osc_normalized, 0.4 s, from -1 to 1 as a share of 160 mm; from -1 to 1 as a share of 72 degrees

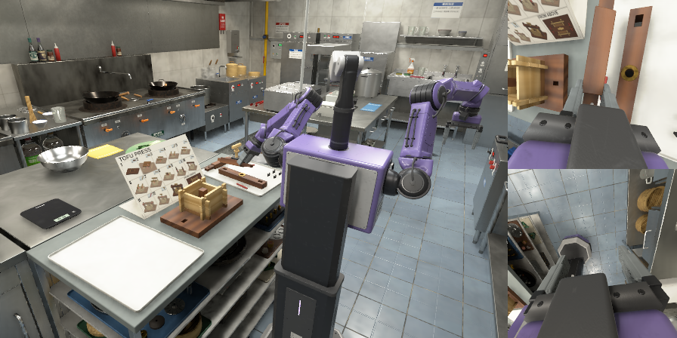R 528 -363 378, 0 0 -100, 0 -100 0, 94. L 324 567 140, -35 45 -82, 88 -13 -45, 35. Base. Camera -963 -268 805, 78 46 -42, 52 -86 2

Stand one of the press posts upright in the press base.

[0.000, 0.000, 0.000, 0.000, 0.000, 0.000, -1.00, -0.433, 0.167, 0.178, -0.070, 0.198, 0.020, 0.97, 0.000, 0.000, 0.000]
